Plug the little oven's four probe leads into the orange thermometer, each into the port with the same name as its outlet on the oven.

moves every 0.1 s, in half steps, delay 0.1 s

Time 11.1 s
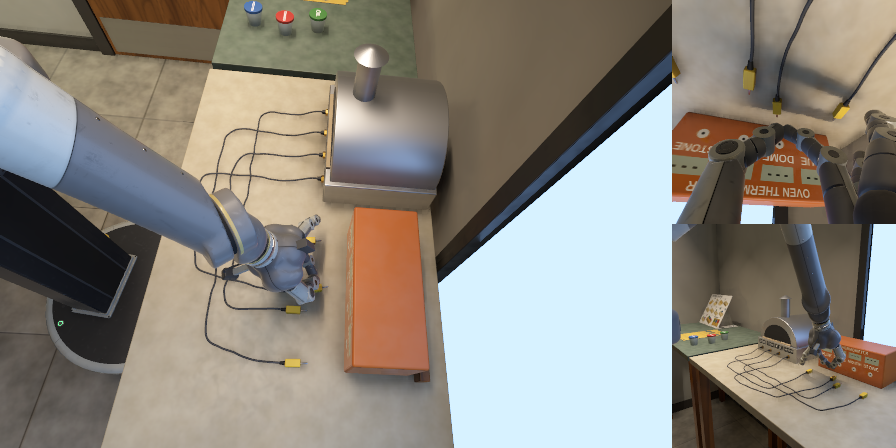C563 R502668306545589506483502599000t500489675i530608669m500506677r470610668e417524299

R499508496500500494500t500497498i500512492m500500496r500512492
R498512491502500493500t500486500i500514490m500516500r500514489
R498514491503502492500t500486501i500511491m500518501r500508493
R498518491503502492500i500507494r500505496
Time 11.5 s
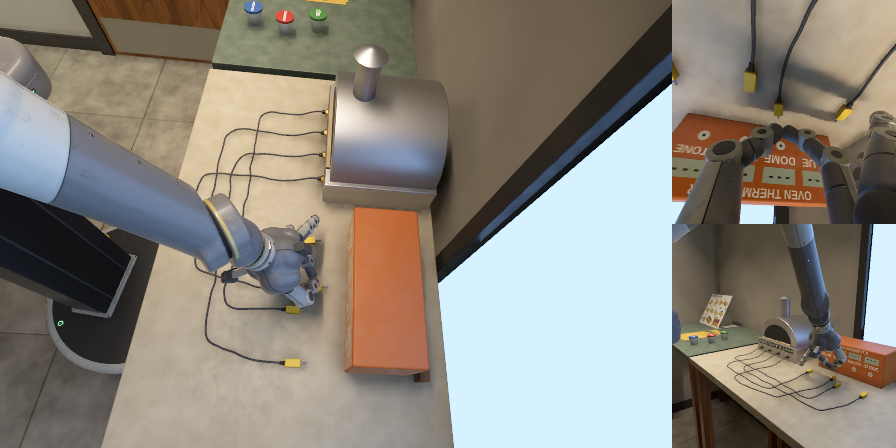C563 R502669305548588506483502599000t500486674i530617664m500509676r470616664e415527294

R498518491503500489500t500494501i500505496r500506495
R497518494503500489500r500504496
R499516496503500489500r500505496
R500516500502500493500i500502498r500505496e490528471
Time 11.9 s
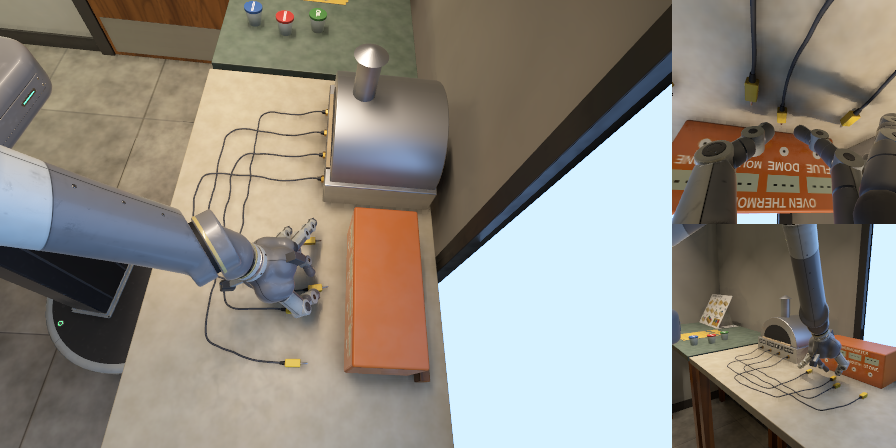C563 R501673303554584508484501599026t500475676i530623659m500524678r470620661e411534282

R499518501r500508493
R499518501r500504496
R500516500
R500514500
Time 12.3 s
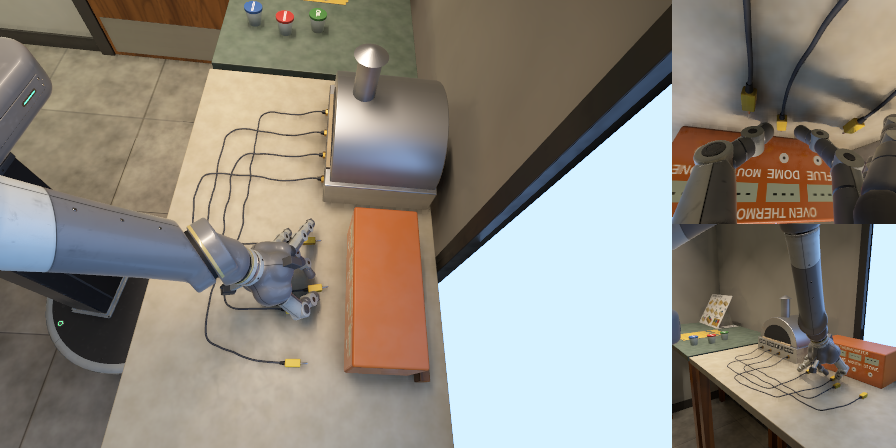C563 R501677303556582508484501599026t500474676i530625657m500524678r470625657e410539278

R501512501
R501506501
hold
hold
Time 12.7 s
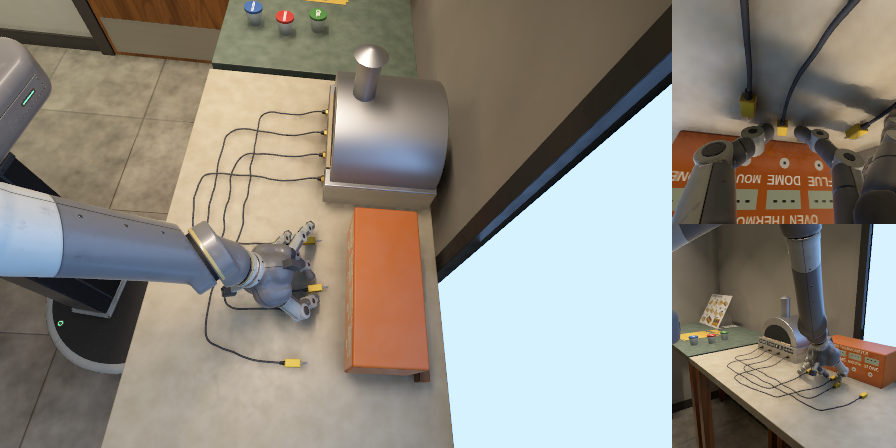C563 R501679303557582508484501599026t500475676i530625657m500524678r470624657e411541278

R500506500500500500500t500499500
R500506500497500500500
Rt500498501
hold
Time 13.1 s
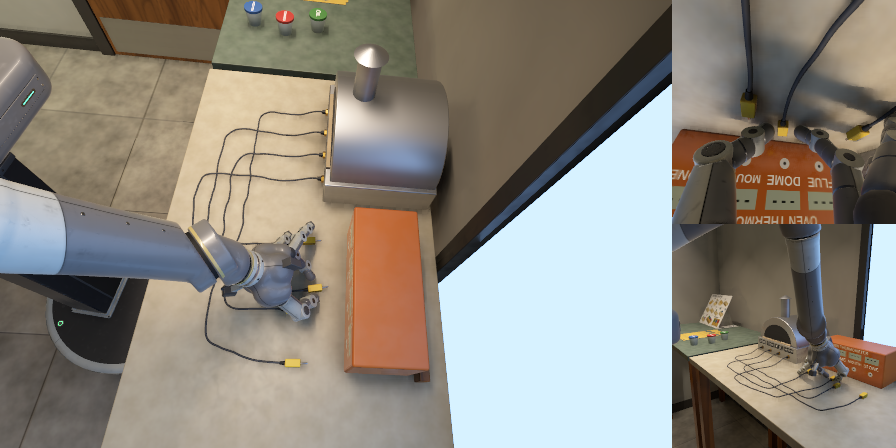C563 R501679303557582507484503599025t500475675i530625657m500524678r470624657e412541278

Rt500497501
hold
Rt500502501m500496500
Rt500504500
Rm500496500
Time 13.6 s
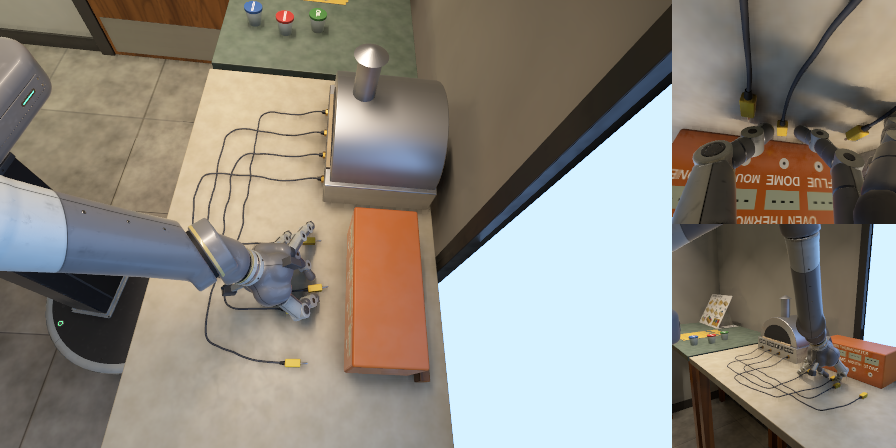C563 R501679303557582506484503599025t500475675i530625657m500523678r470624657e412540279

Rt500505500m500496500
Rm500496500
Rt500505500m500496500
Rt500505500m500495500
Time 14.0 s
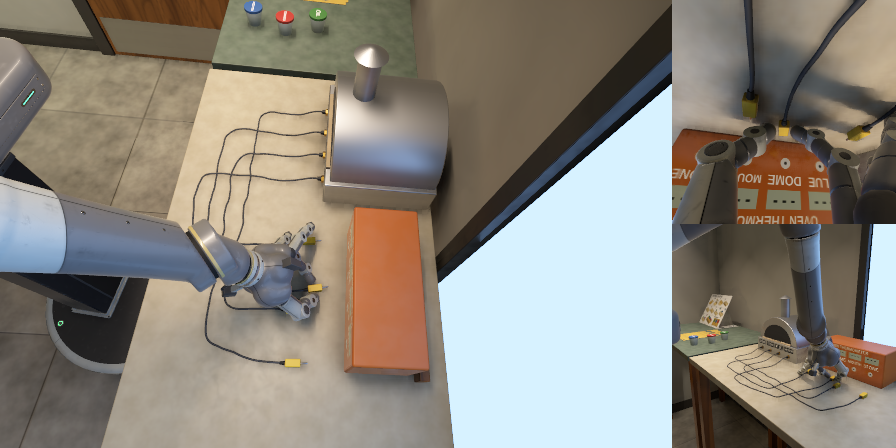C563 R501679303557582506485503599017t500477676i530625657m500518678r470624657e412540279

R500506503t500505500m500495500
Rt500506500m500495500
Rt500503499i500499501m500497499
Rt500507498i500495504m500492497r500496504
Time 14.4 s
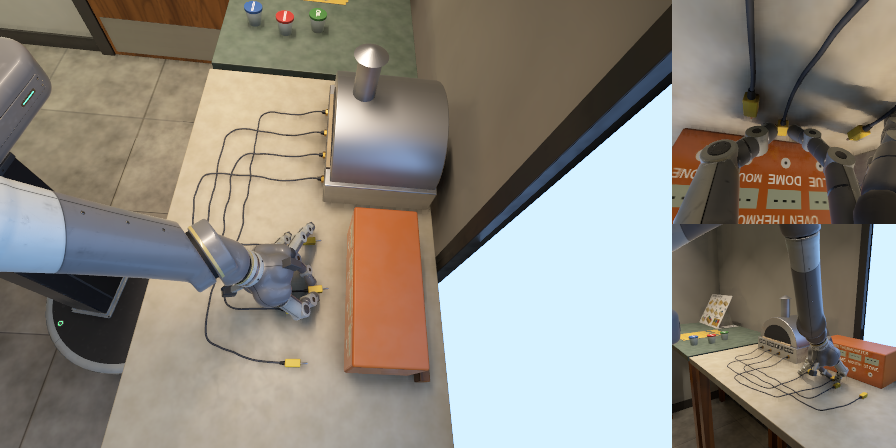C563 R501679303557582506485503599012t500479677i530625657m500514679r470624657e412540279

Rt500509497i500493506m500489496r500493506
Ri500493506m500490496r500493506
Ri500492506r500492506
Ri500492506r500492506
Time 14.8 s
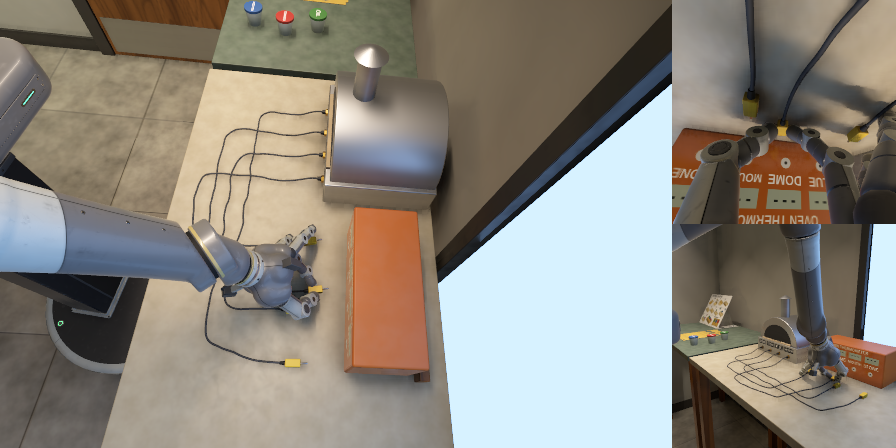C563 R502679303557582506485503599010t500480676i530620661m500513678r470619662e412540279

Ri500492506r500492506
Ri500492506r500492505
Rr500492505
Ri500492506r500492505
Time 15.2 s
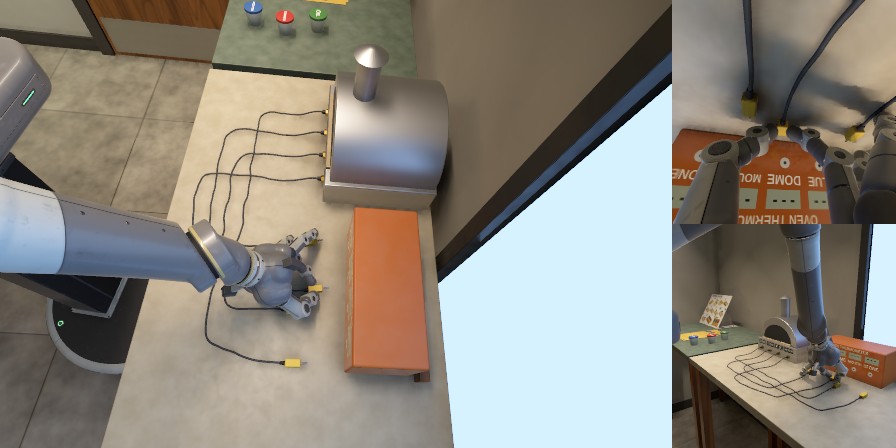C563 R501679303557582507484502599010t500480676i530617664m500513678r470610669e412540278

Rr500492504
hold
hold
R500508500500502500500t500508497i500494504r500499501
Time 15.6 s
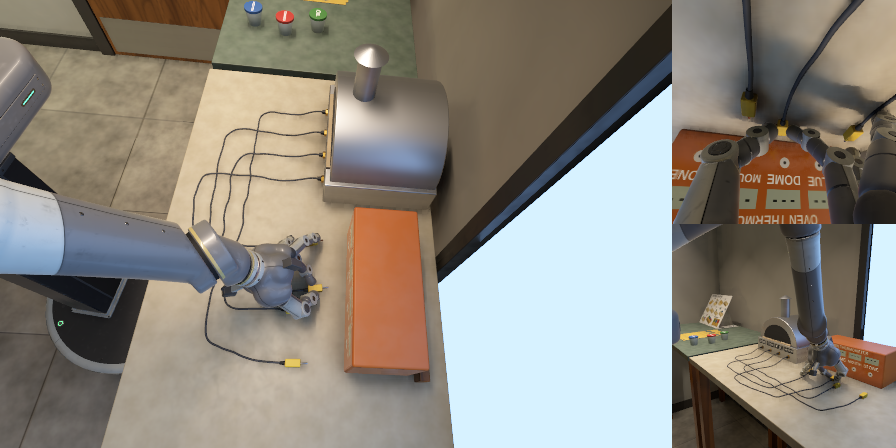C563 R501679303557582507484502599010t500480676i530616665m500513678r470600674e411540278

R500508500500504500500t500505498i500498501m500496498r500508496
Rt500501499i500503498m500503499r500516490
Rt500498500i500505496m500506500r500516489
R499506501i500506495m500505500r500516489
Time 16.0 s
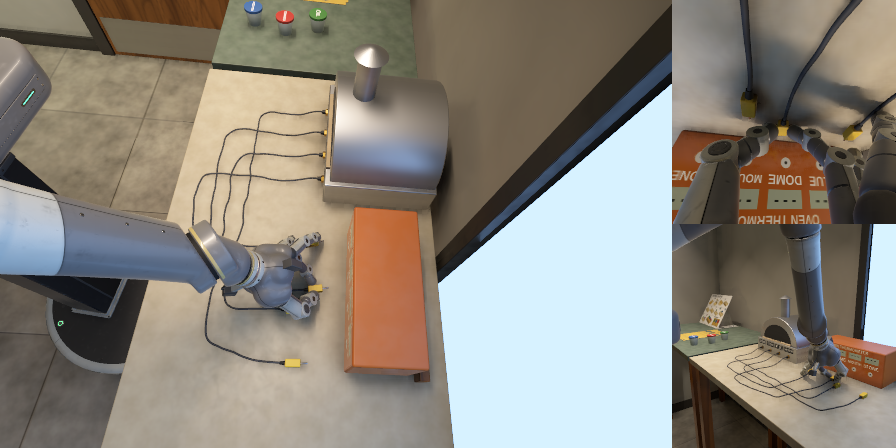C563 R502679303557582507486501599011t500481676i530616664m500515678r470606671e411541278

Rt500497500i500505496m500504500r500512491
Rt500497500i500507494m500502500r500508493
Rt500499500i500507494m500499500r500503497
Rt500503499i500501499m500494498r500501499
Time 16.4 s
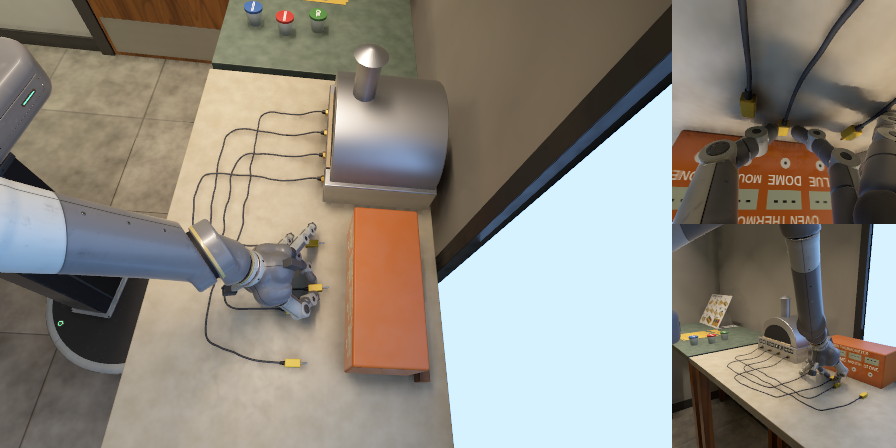C563 R502679303557582507486502599017t500479675i530622660m500520678r470622659e412541278

Rt500506499i500494505m500490497r500497502
Ri500490508r500494505
Ri500490507r500492506
Ri500492506r500495504
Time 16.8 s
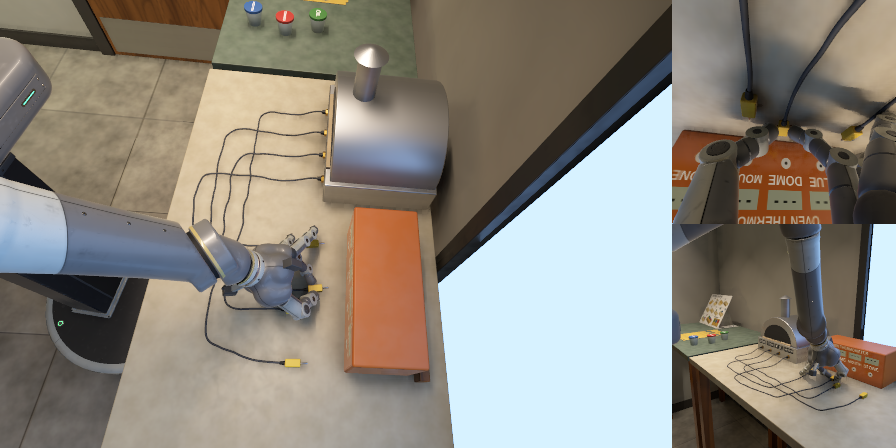C563 R502679303557582506486502599011t500481675i530618663m500515676r470616665e412540278

Ri500493505r500496503
Rr500495503
Ri500495504r500497502
hold
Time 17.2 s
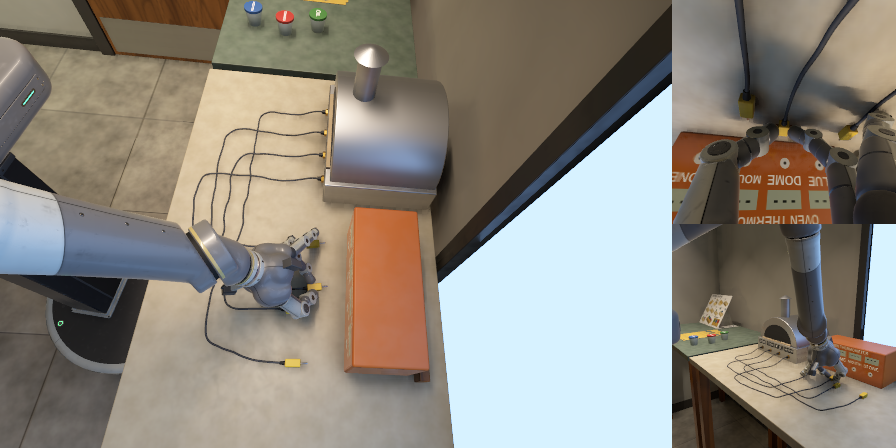C563 R501679303556582508486500599010t500481675i530613667m500515677r470610669e411540278

Rt500505498i500495503m500494498r500497502
R500506497
Rr500498501
Ri500492505
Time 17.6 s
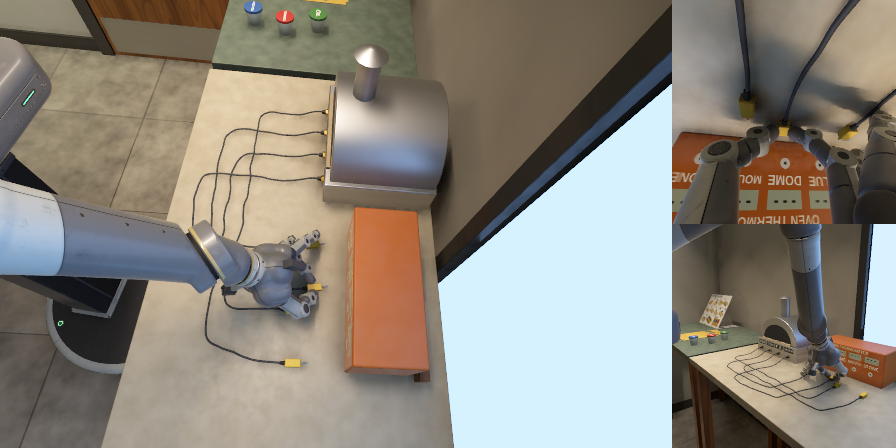C563 R501679303556582508486500599010t500482675i530614666m500515677r470606671e411541278

R500502497
R500500497r500498501
R500494497
R501488499i500492505r500497502
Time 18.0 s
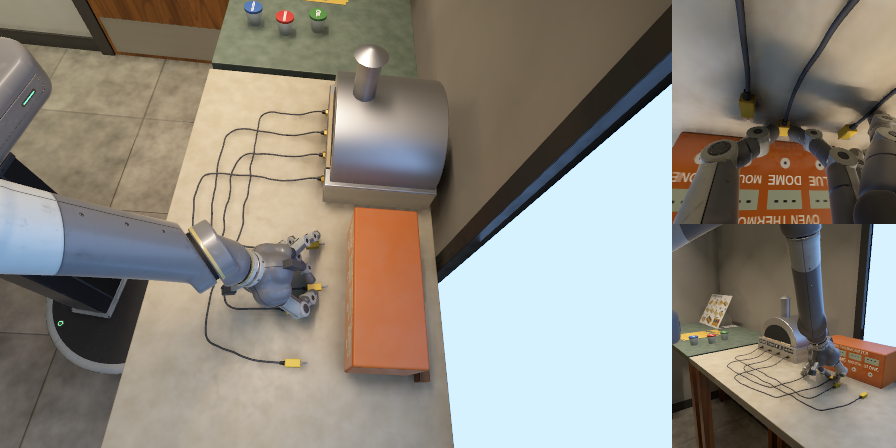C563 R501679303556582508486500599010t500482675i530612667m500515677r470604672e411540278

R501486499i500492505r500497501
R500486500t500504499i500493504m500495499r500498501
R497486500t500502500i500497502m500498500r500502499
R499486499i500501499m500498500r500503498
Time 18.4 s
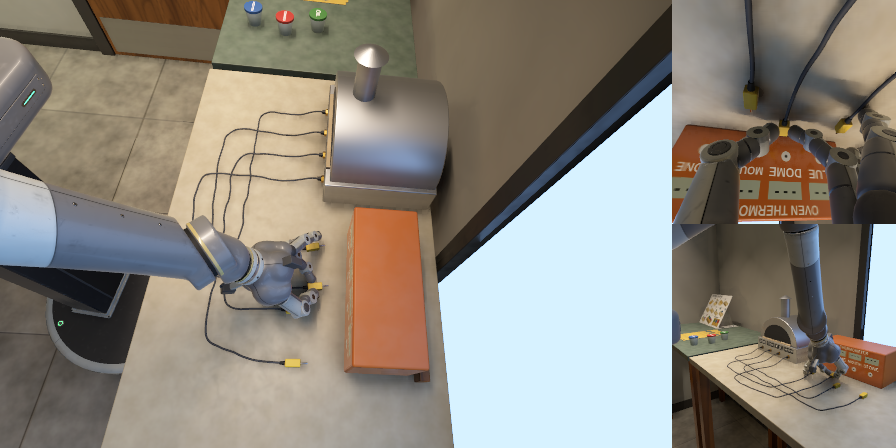C563 R501676303557582507486502599010t500482675i530602673m500516677r470601674e411538279

R500488500i500505497r500504497
R503490500i500506496m500497499r500505496
hold
hold
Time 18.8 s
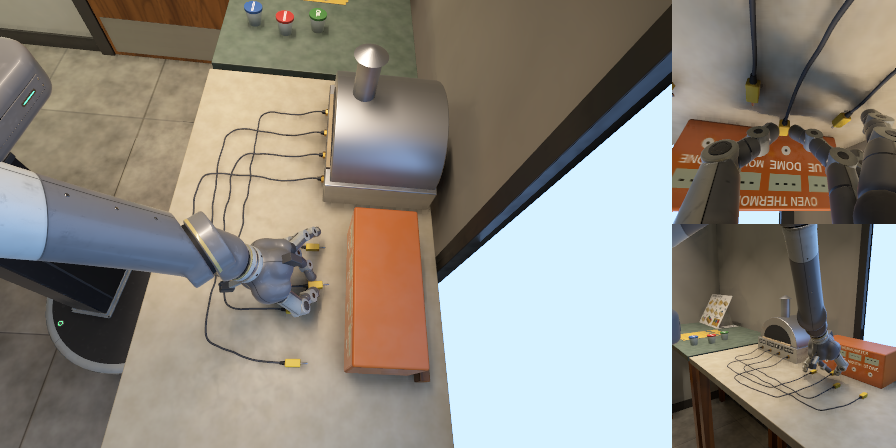C563 R502673303557582506486502599011t500482676i530607670m500516678r470606670e410535281

R500498500i500502498r500503499
R502488509500502500500
R505480517
R506476519500502500500t500503499i500502499r500501499
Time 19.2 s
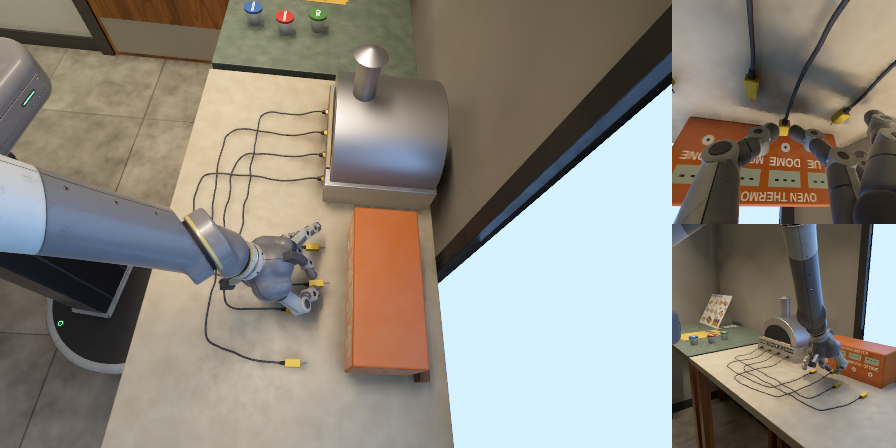C563 R502671304557582506487502599011t500482676i530609668m500516678r470611668e410534282

R506474519500502500500i500501500r500502498
R506474516500502500500
R509474516500504500500r500499500
R512474513
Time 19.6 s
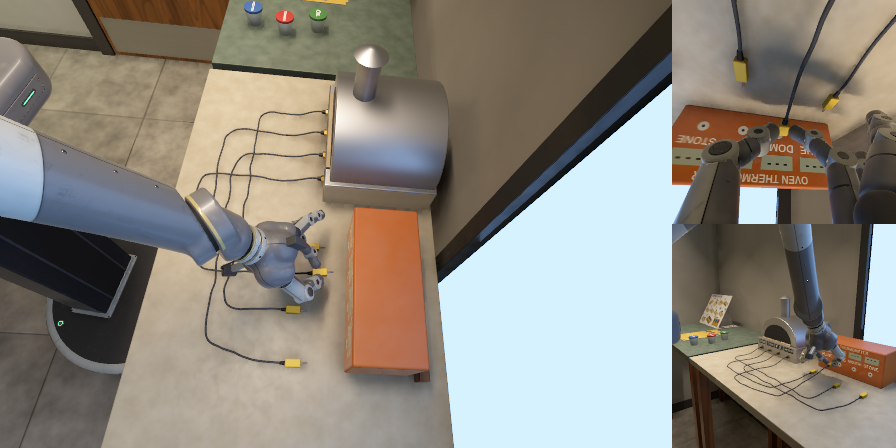C563 R503666308557582505489502599011t500482676i530610668m500516678r470612667e411529287

R511476512500502500500
R508480509500504500500
R508484506
R508492503500504500500
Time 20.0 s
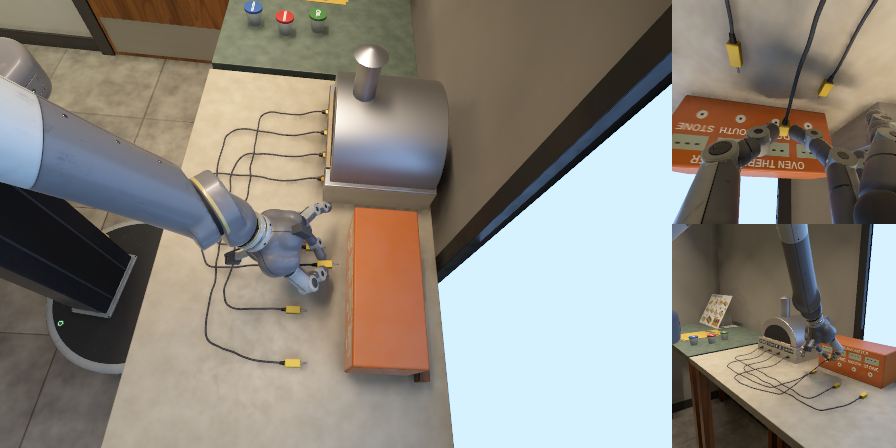C563 R506661310557582504491502600011t500482676i530610668m500516678r470610668e412524293

R507500496
R505502485500504500500
R501504475
R499508466500504500500
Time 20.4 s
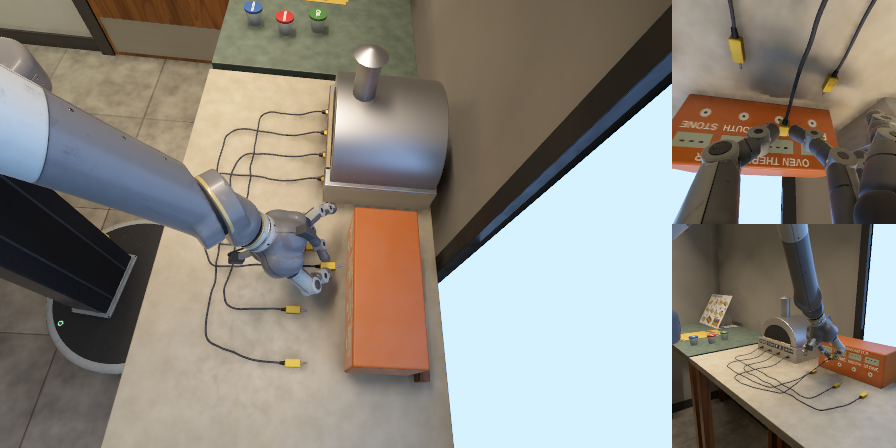C563 R507660308557582502494502600011t500482676i530610668m500516678r470610668e412523294

R498510462
R501510462499504499500
R502510463
R502512469500502500500
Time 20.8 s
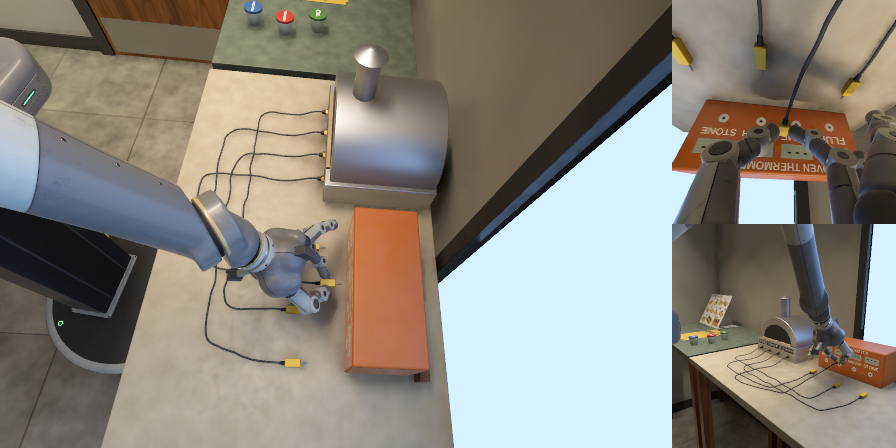C563 R507663300558582500497502600011t500482676i530610668m500516678r470610668e411526290

R503514476500502500500
R504514480
R502516482
R502518482
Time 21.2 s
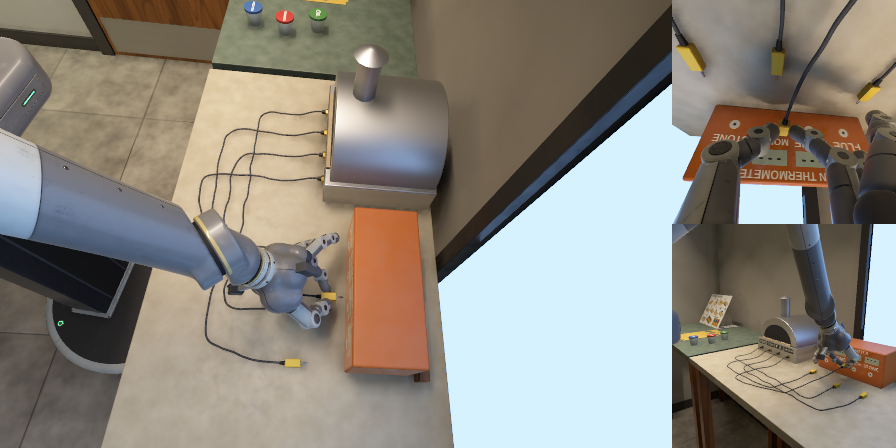C563 R508666295558582500498502600011t500482676i530610668m500516678r470610668e411529287

R504520483e500524479
R505518488
R505514493
R503506497
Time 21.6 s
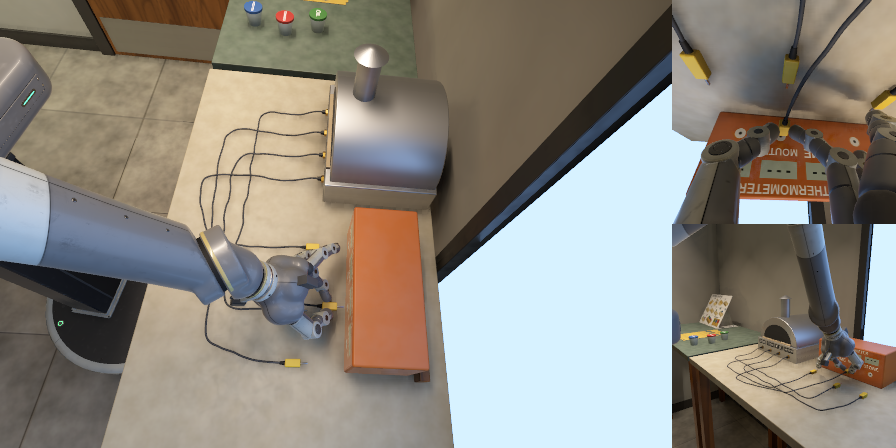C563 R509670291558582500498502600011t500482676i530610668m500516678r470610668e412534283

R500502500
hold
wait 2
R503498500
hold
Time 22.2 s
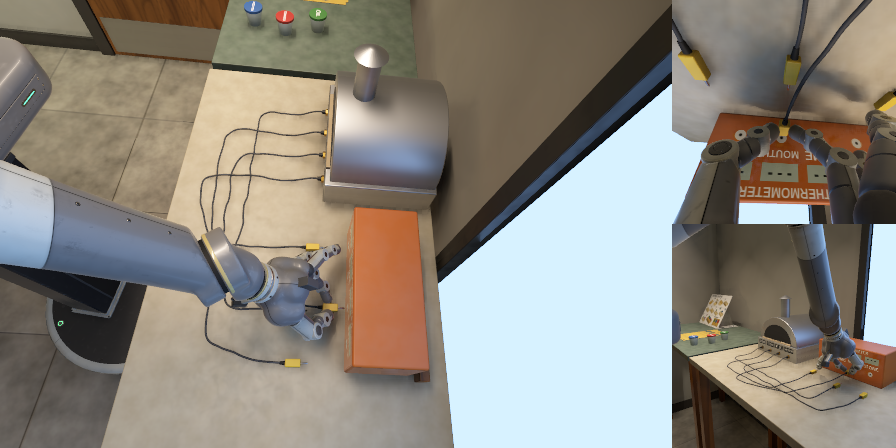C563 R509671291558582500498502600011t500482676i530610668m500516678r470610668e412535283

R503498500
R506498500
hold
R506500500
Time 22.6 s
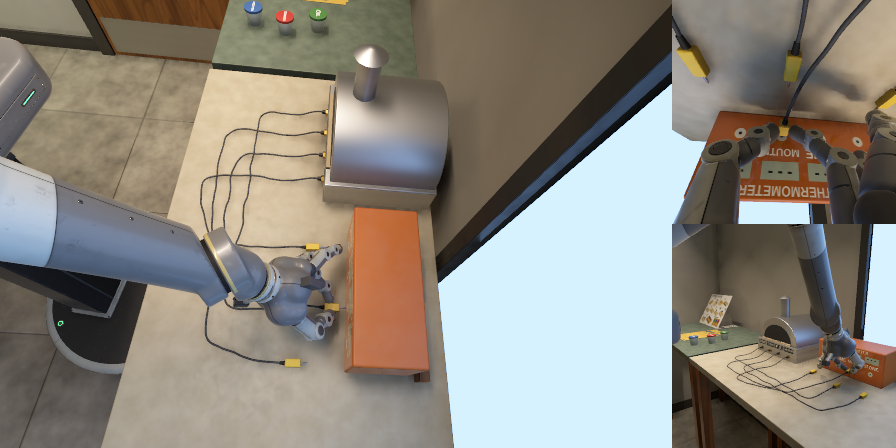C563 R510670291558582500498502600011t500482676i530610668m500516678r470610668e412535283

R507500499
R507500499
R504498499
R507498499
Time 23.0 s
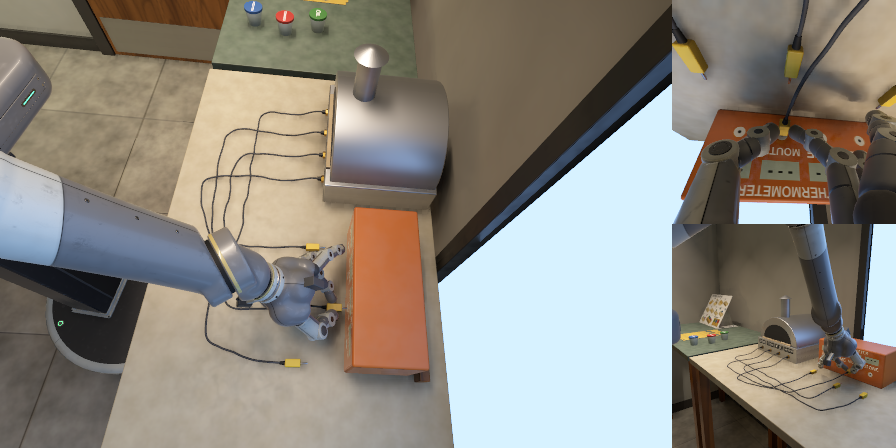C563 R511670291558582500498502600011t500482675i530610668m500516678r470610668e413535284

R507500499
R504502499r500501500
R506500497m500498500
R507500499
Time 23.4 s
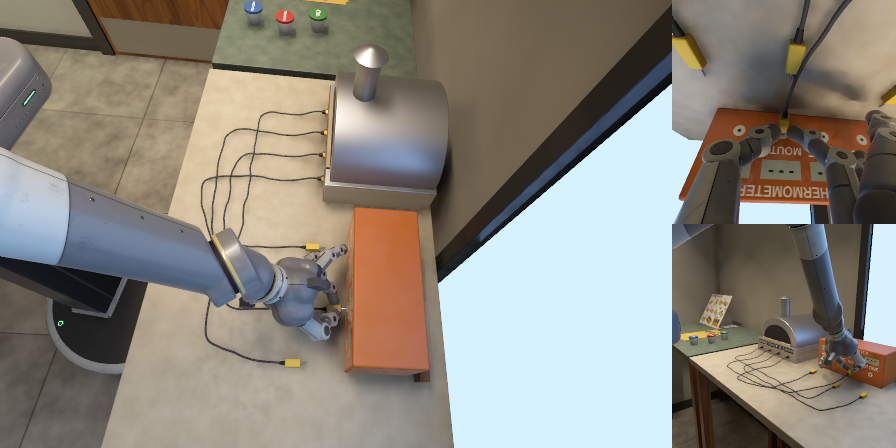C563 R513670291558582500498502600006t500484675i530610668m500514677r470611668e414535285

hold
Rt500501500
hold
hold
R499500501i500501499
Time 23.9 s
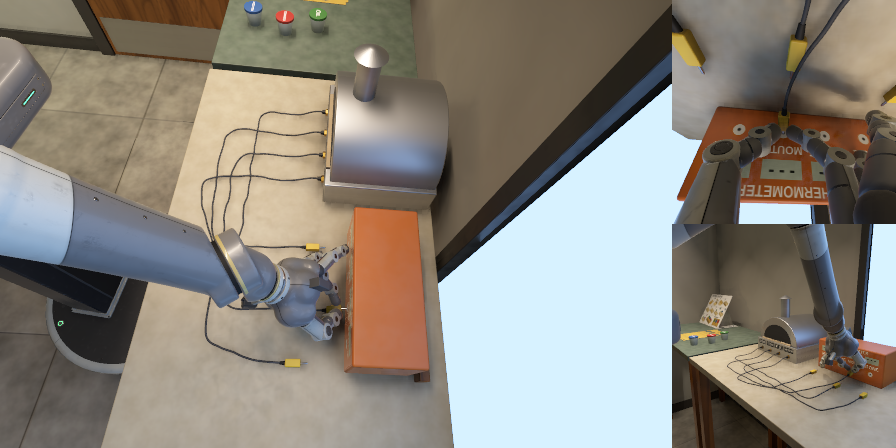C563 R513670291558582500498502600005t500484675i530610668m500513677r470611668e415535285

R494500503i500502498r500502499
R491502502i500504497m500501500r500504497
R492504500t500499501i500505497r500505496
R492506500i500505497r500505496
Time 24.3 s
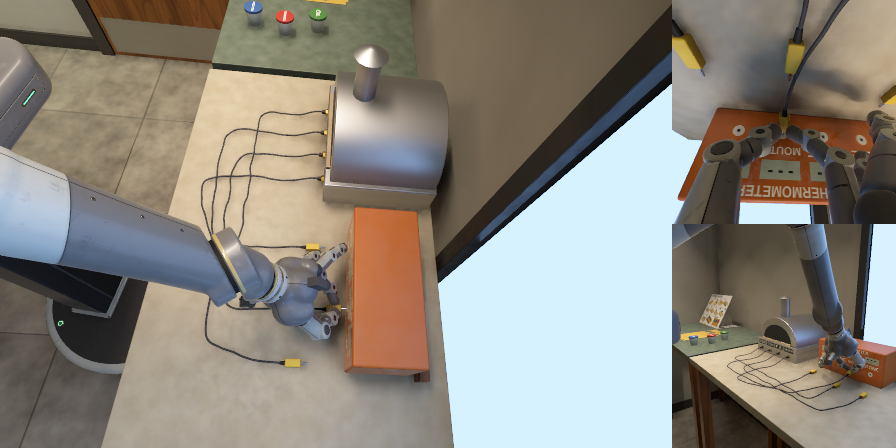C563 R512670291558582500498502600004t500485675i530612666m500513677r470613667e414535285

R490506501i500504497r500504497
R490508501i500504497r500504497
R492508500
R492508500i500503498r500503498
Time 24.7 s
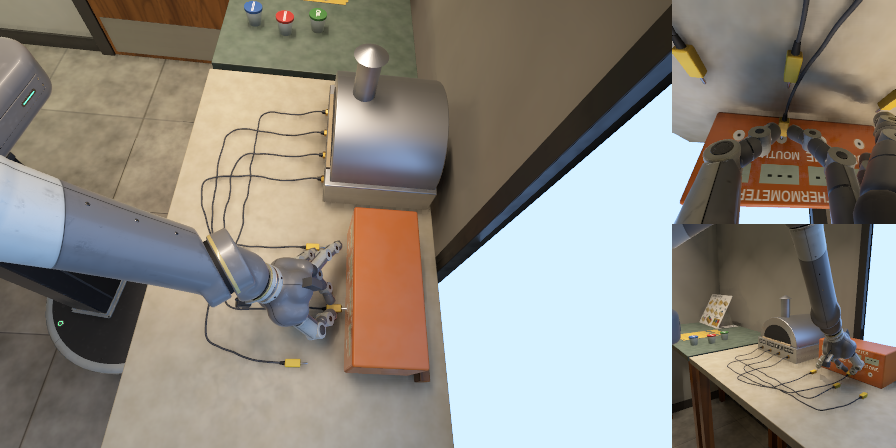C563 R510672291558582500498502600007t500483676i530618663m500514677r470618663e413536283

R493506501
R494506500i500501499m500500501r500501499
R496506498i500501499r500502498
R497504500
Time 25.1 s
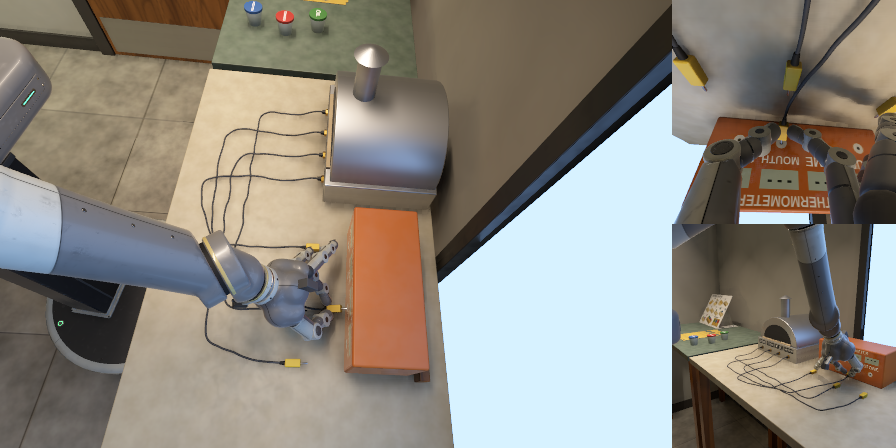C563 R509673291558582499498502600007t500483676i530621661m500514677r470621660e413537282

hold
Rt500501500
Rt500499500
hold
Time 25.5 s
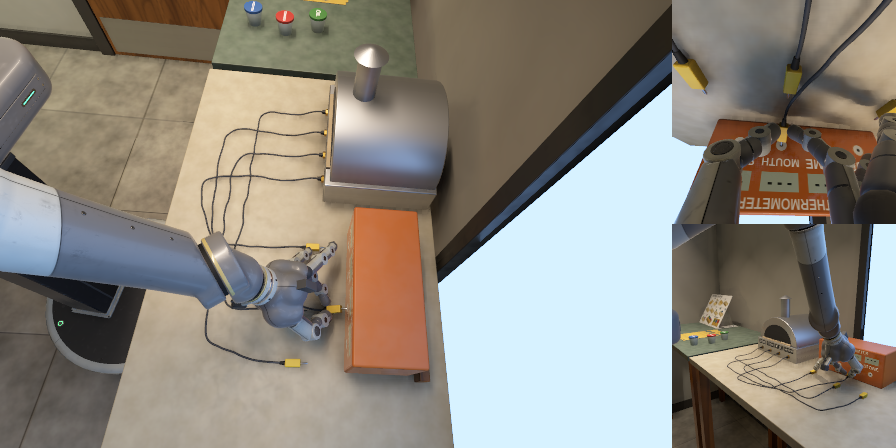C563 R508673291558582500498502600007t500484676i530621660m500514678r470619662e412537281

Rt500499500
hold
hold
R500500500501500499500m500501500r500505496
